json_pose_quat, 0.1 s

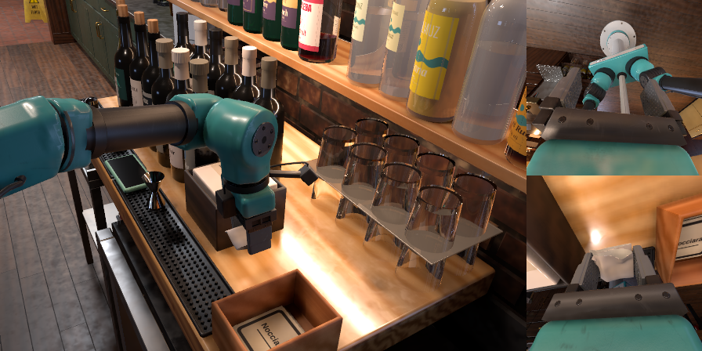R 594 -534 96, 8 -5 -100, -54 -84 0, 55. L 361 -69 316, 0 0 -100, -51 -86 0, 94. Camera 84 -852 577, 73 43 -52, 53 -85 4
{"right": {"position": [0.594, -0.534, 0.096], "rotation": [0.013, 0.959, -0.280, 0.044], "gripper": 0.055}, "left": {"position": [0.361, -0.069, 0.316], "rotation": [0.000, -0.965, 0.262, 0.000], "gripper": 0.094}}

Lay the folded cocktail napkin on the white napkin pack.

{"right": {"position": [0.607, -0.519, 0.139], "rotation": [0.013, 0.961, -0.274, 0.044]}}
